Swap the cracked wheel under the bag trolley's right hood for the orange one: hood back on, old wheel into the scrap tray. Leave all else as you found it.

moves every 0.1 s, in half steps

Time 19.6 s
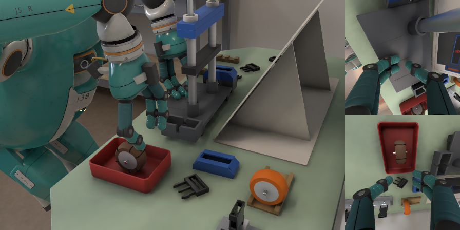C530 R491580380516599505543488590040t500471645i512528647m488529646e410525355 L505593443523595479567469433011t500515645i512487647m488487647e524536523

R599502461488496472500e536476514
R597504461488496472500
R599506463490498472500
R599506465490498472500
R590506468490496474500 Li500496501
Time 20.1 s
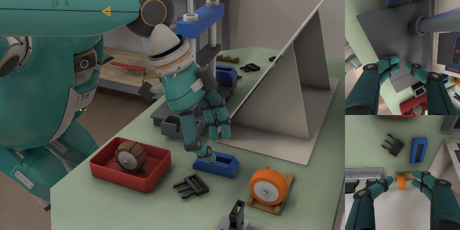C530 R518581370539592497537487592039t500471645i512528647m488528647e421518360 L505593443523595479567469433011t500515645i512487647m488487646e523536523

R573506473491496478500 Lm500488504
R552504482494498485500
R532502489496500489500
R515502494
R505502497
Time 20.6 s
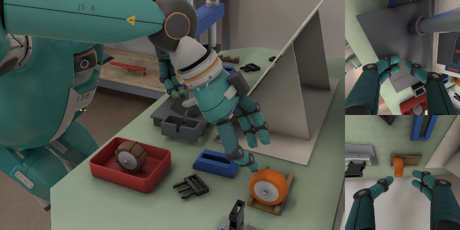C530 R531581365551586493534488593039t500471645i512528647m488528647e428517362 L505593443523595479567469433011t500515645i512487646m488487646e524536523

hold
hold
Li500496502
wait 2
R505508495500506500500
R510518491500512500500
R513522492500514500500
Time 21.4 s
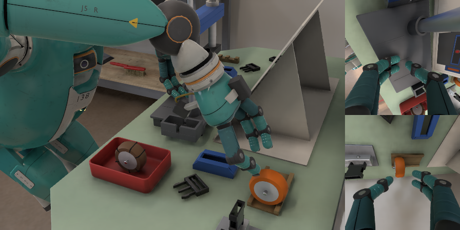C530 R532583364550586491538488592039t500471645i512528647m488528647e429517363 L505593443523595479567469433011t500515645i512487647m488487646e524536523

R513524494500514500500
R509526495
R504528499
R502526498
R502520500 Lm500488505
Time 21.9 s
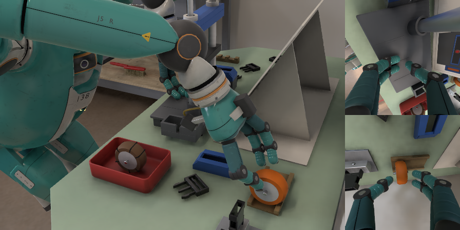C530 R533590363550586488543488589039t500471645i512528647m488528647e433517365 L505593443523595479567469433011t500515645i512487647m488487646e524536523

R500512500
hold
hold
Rt500504500i500495500m500496500 Lm500488504
Rt500512500i500487500m500488500
